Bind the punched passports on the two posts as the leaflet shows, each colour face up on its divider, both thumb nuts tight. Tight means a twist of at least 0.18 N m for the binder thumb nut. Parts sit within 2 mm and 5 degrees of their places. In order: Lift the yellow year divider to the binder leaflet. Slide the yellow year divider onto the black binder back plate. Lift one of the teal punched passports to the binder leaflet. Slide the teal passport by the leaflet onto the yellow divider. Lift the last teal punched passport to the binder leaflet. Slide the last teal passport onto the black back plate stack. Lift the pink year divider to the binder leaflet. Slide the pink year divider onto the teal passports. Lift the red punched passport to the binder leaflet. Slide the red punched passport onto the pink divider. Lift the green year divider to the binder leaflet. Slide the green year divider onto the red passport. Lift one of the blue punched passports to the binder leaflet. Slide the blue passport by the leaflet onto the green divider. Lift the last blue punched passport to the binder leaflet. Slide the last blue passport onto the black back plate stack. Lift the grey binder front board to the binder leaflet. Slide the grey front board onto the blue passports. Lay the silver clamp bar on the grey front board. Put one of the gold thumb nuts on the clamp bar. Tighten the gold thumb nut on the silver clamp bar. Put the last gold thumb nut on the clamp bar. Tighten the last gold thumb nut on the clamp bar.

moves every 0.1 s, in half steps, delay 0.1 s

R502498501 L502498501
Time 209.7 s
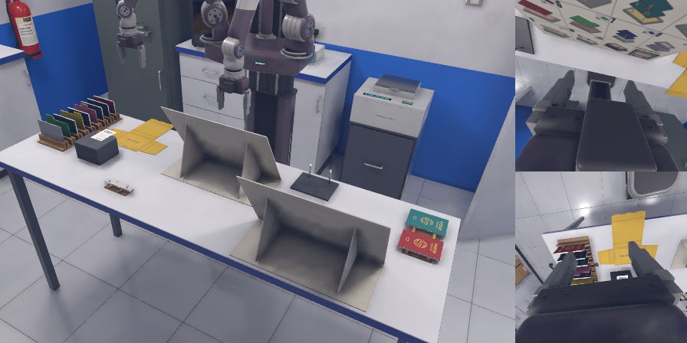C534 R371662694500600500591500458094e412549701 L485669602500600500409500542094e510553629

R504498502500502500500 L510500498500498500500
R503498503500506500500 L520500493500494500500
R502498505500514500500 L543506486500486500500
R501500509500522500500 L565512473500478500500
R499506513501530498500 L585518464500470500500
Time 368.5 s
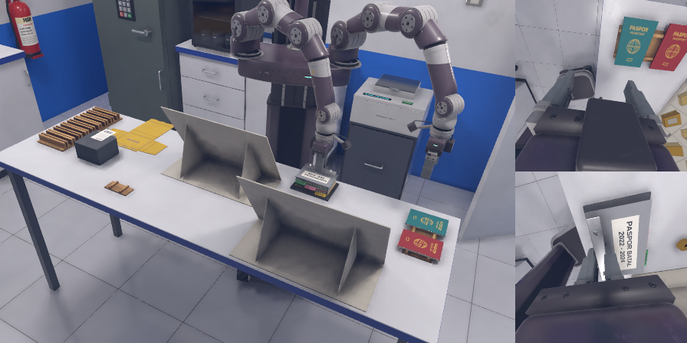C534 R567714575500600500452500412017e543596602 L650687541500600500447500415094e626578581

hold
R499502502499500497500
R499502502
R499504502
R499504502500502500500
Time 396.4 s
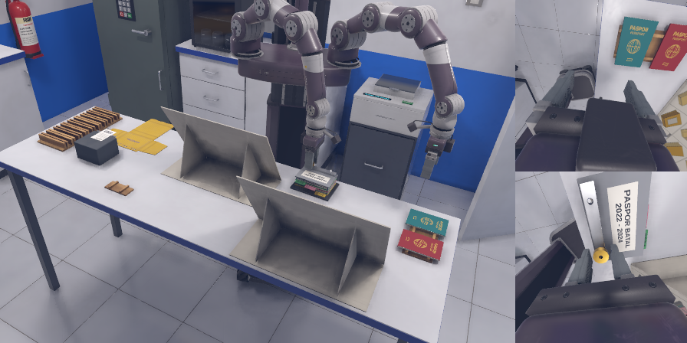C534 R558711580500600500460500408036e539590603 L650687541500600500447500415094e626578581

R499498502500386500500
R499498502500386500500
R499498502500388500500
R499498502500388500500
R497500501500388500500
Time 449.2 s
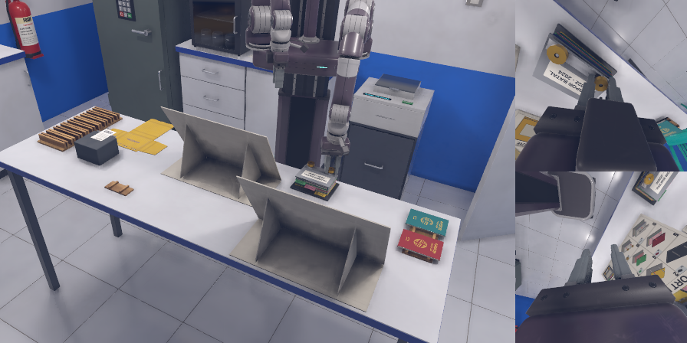C534 R525650621500600500514500401036e515537662 L575711570500600500600500498024e583591600

L499498502500500500514
L499498502500500500512
hold
hold
L501498503500478500500
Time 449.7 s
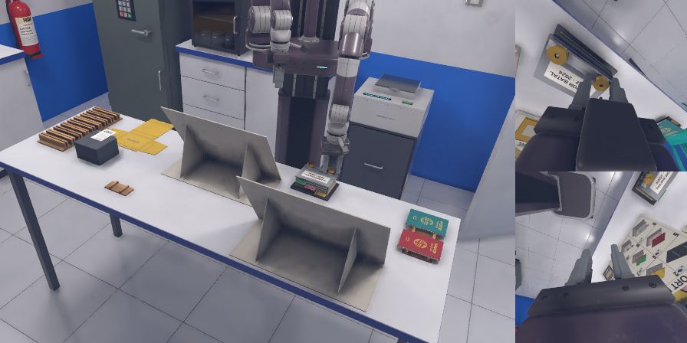C534 R525650621500600500514500401036e515537662 L575711570500600500600500497036e583591600

L502498501500434500500
L502496501500402500500
L499496502500390500500
L499496502500388500500
L501498503500386500500
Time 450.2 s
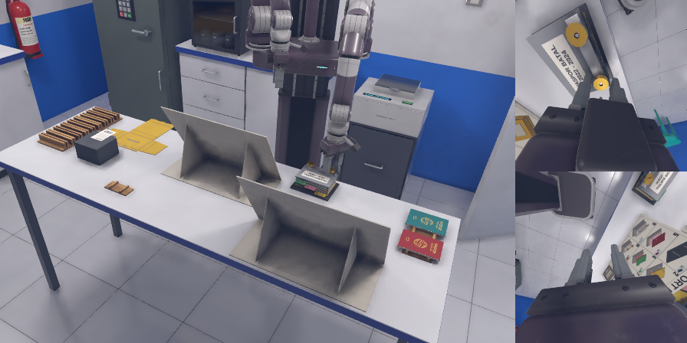C534 R525650621500600500514500401036e515537662 L575711570500600500583500555036e584591600

L501498503500386500500
L501498503500386500500
L499498502500388500500
L499498502500388500500
L499498502500388500500
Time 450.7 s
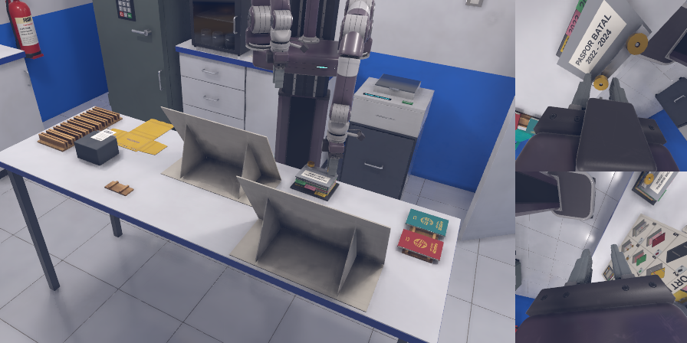C534 R525650621500600500514500401036e515537662 L576711570500600500495500600036e584591600

L501498503500386500500
L501498503499386502500
L501500503499388502500
L499500502500388500500
L499498502500386500500
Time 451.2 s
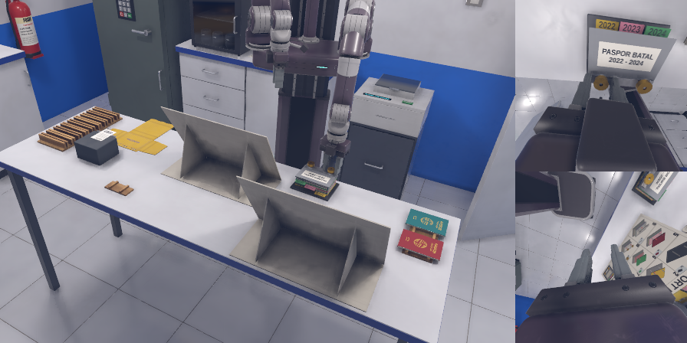C534 R525650621500600500514500401036e515537662 L576711570500600500412500547036e584591600

L499498502500386500500
L501498503500388500500
L499498502500388500500
L499498502499386502500
L502498501499386502500
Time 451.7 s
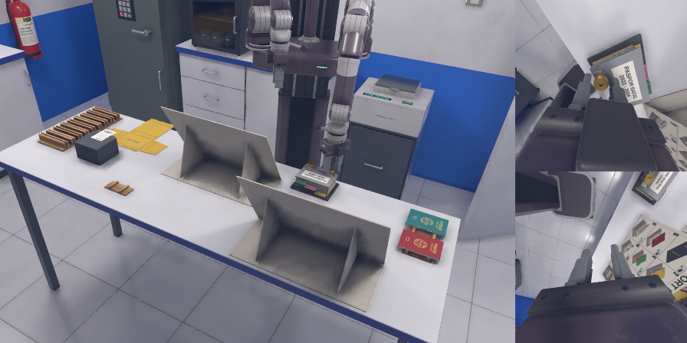C534 R525650621500600500514500401036e515537662 L576711570500600500414500448036e583591600

L502498501500388500500
L499498502500388500500
L499498502500388500500
L501498503500388500500
L501498503498386499500
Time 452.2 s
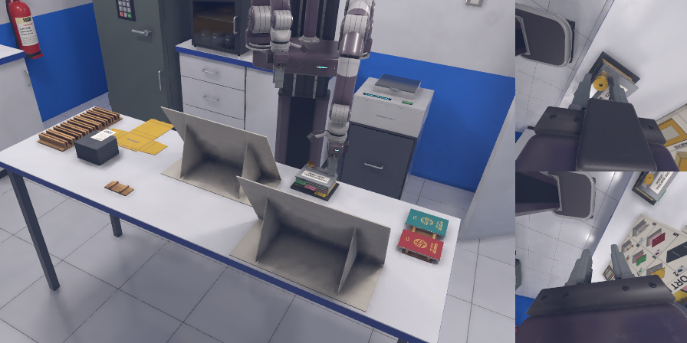C534 R525650621500600500514500401036e515537662 L576711570500600500501500400036e584591600

L499498502497386501500
L499498502499388502500
L500498500500408500500
L500498500500450500500
hold
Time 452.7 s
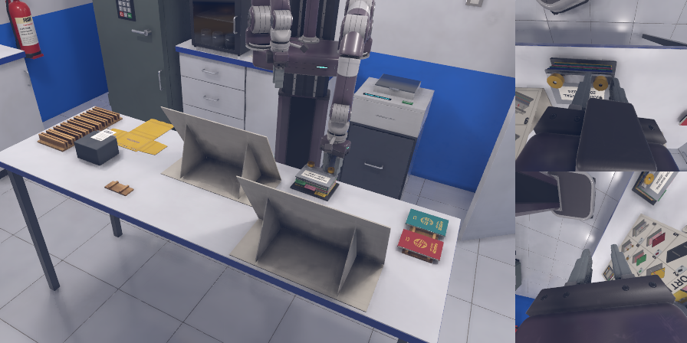C534 R525650621500600500514500401036e515537662 L576711570500600500583500445036e584591600

hold
L501498503500502500464
hold
hold
hold
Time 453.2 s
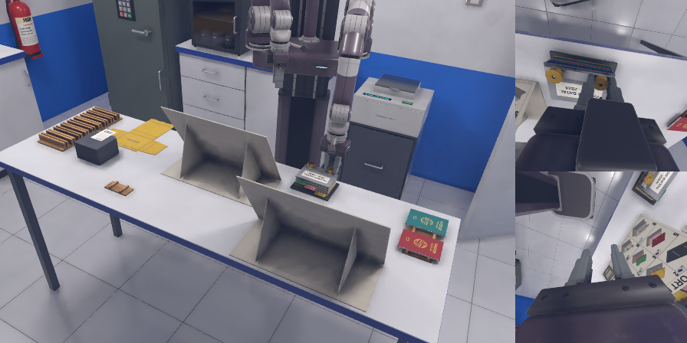C534 R525650621500600500514500401036e515537662 L576711570500600500587500450026e584591600

L501498503500520500500
L501498503500564500500
L499498502500598500500
L499498502498612499500
L501498503498612499500
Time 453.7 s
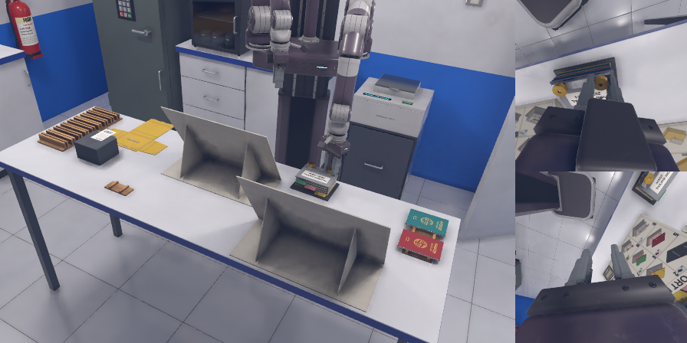C534 R525650621500600500514500401036e515537662 L576711570500600500552500415026e584591600

L501498503498612499500
L501498503501614498500
L501498503499614497500
L499498502500612500500
L499498502500612500500
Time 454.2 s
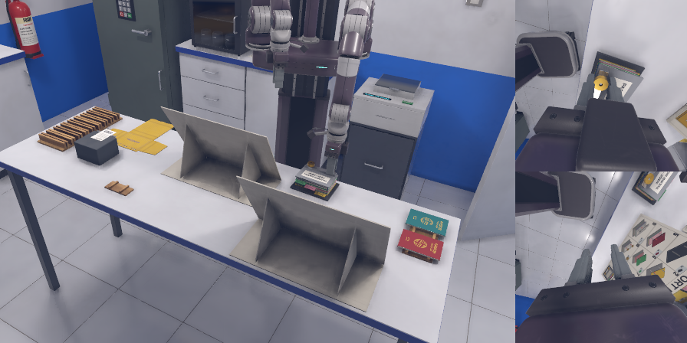C534 R525650621500600500514500401036e515537662 L576711570500600499453500412026e584591600

L501498503500614500500
L501498503500614500500
L501498503500612500500
L502498501498612499500
L502498501498614499500
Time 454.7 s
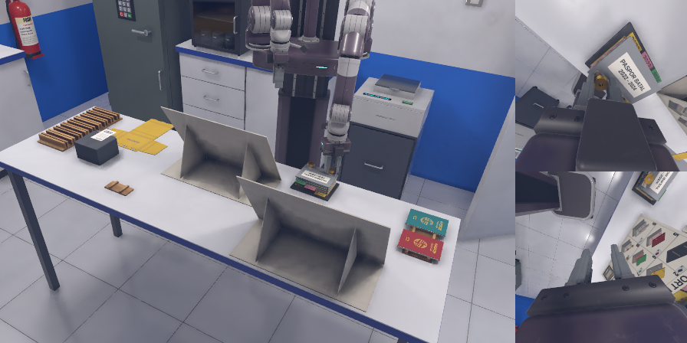C534 R525650621500600500514500401036e515537662 L576711570500600500400500495026e584591600

L502498501499614497500
L499498502501612498500
L499498502501612498500
L499500502498614499500
L499500502498614499500
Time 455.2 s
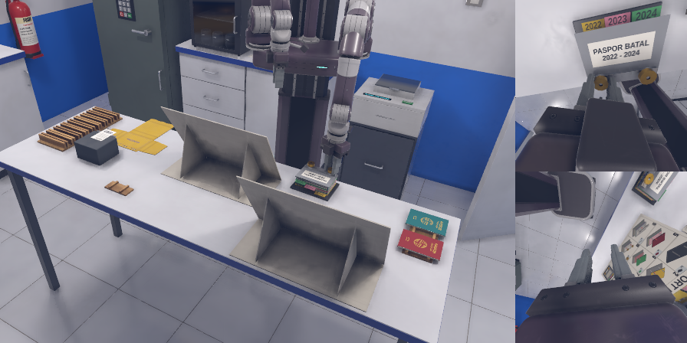C534 R525650621500600500514500401036e515537662 L576711570500600500444500583026e584591600

L499500502498612499500
L499500502499612497500
L499500502498614499500
L499500502500614500500
L499500502500612500500
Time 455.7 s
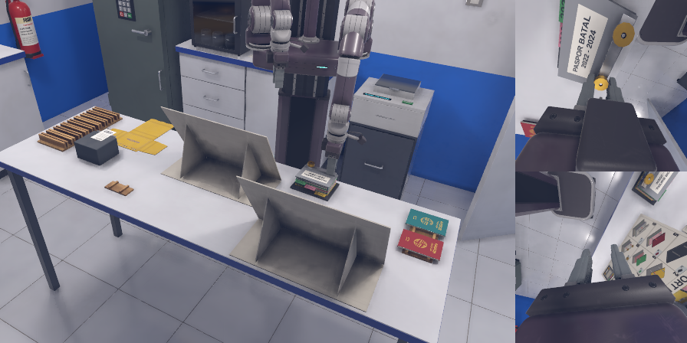C534 R525650621500600500514500401036e515537662 L576711570500600500543500590026e584591600

L499498502500612500500
L499498502498614499500
L499500502498614499500
L499500502500592500500
L499500502500548500500
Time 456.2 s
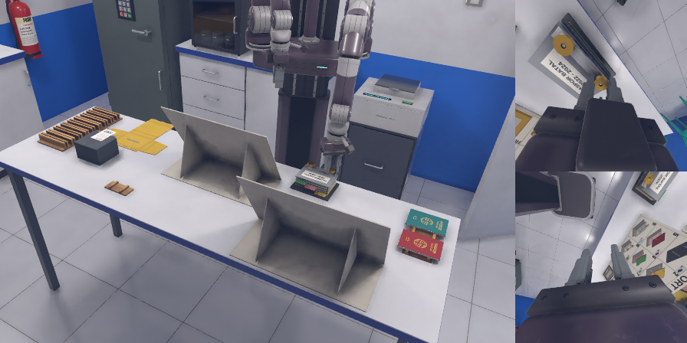C534 R525650621500600500514500401036e515537662 L576711570500600499599500511026e584591600

L499500502500514500500
hold
hold
L499500502500500500514
L499500502500500500510
hold
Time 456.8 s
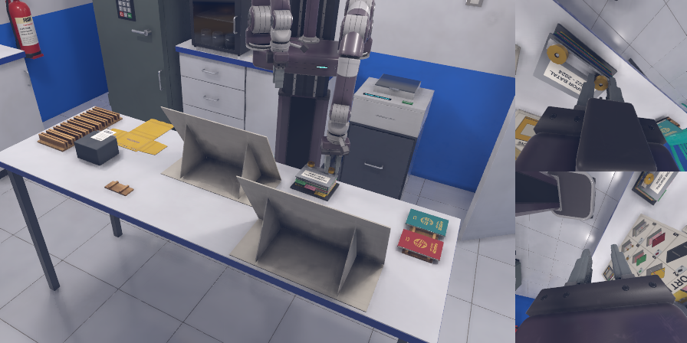C534 R525650621500600500514500401036e515537662 L576711570500600500600500498031e584591600

hold
L502496501500480500500
L502494501500438500500
L501494503500406500500
L499496502500396500500
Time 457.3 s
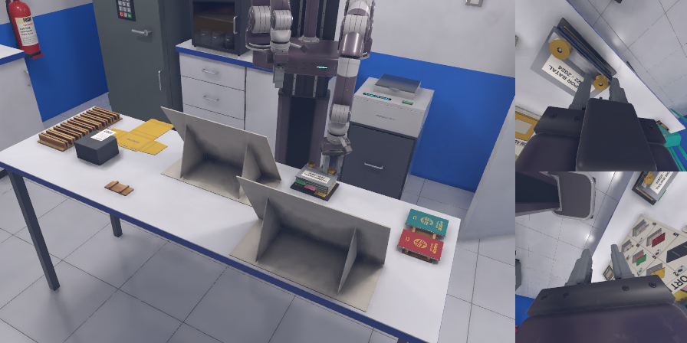C534 R525650621500600500514500401036e515537662 L576711570500600500598500517036e584591600

L499496502500394500500
L499498502500394500500
L501498503500394500500
L501498503500394500500
L501498503500394500500
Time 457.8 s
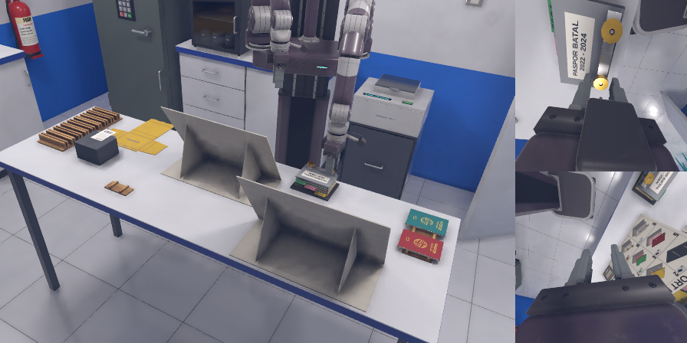C534 R525650621500600500514500401036e515537662 L576710570500600500542500591036e584591600

L499498502500394500500
L499498502500394500500
L499498502500394500500
L499498502499394502500
L500498500499394502500
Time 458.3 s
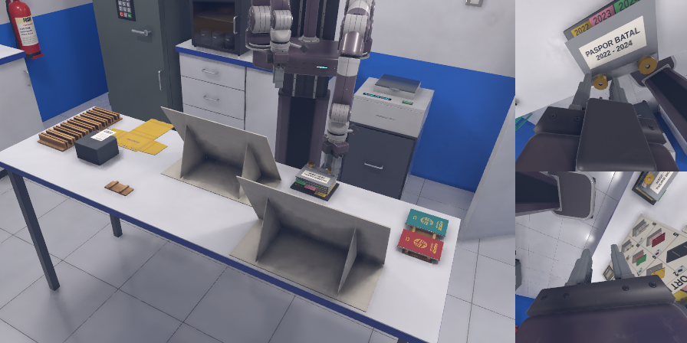C534 R525650621500600500514500401036e515537662 L576710570500600500449500586036e584591601

L502498501500394500500
L501498503500394500500
L499498502500394500500
L499498502500394500500
L499500502500394500500
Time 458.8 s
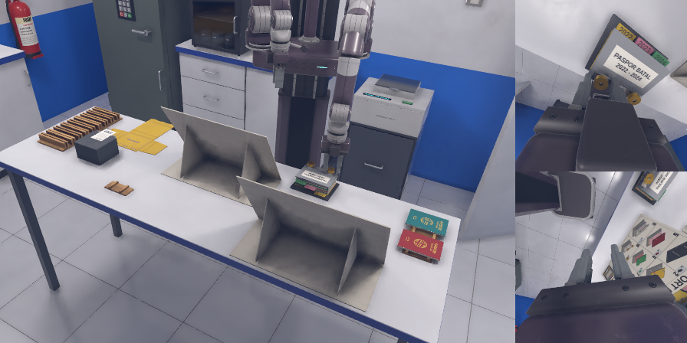C534 R525650621500600500514500401036e515537662 L576710570500600500400500506036e584591601

L501500503499394502500
L501498503499394502500
L501496503500394500500
L499498502500394500500
L499498502500394500500
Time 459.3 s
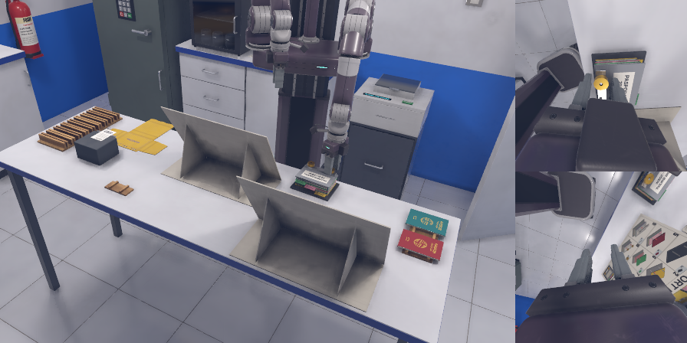C534 R525650621500600500514500401036e515537662 L576710570500600500439500421036e584591601

L499498502500414500500
L500498500500454500500
hold
hold
L501498503497500501464
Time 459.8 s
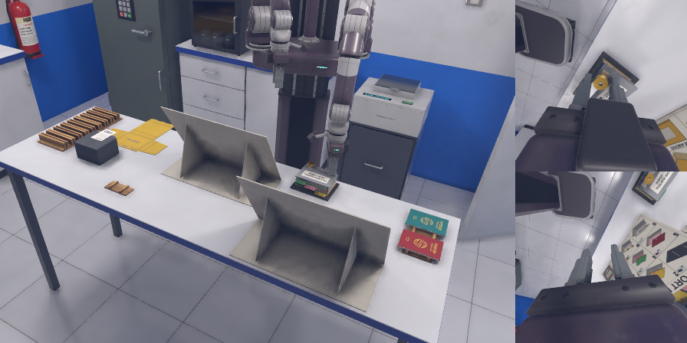C534 R525650621500600500514500401036e515537662 L576710570500600500493500400036e584591601

hold
hold
hold
L499498502500520500500
L499498502501560498500
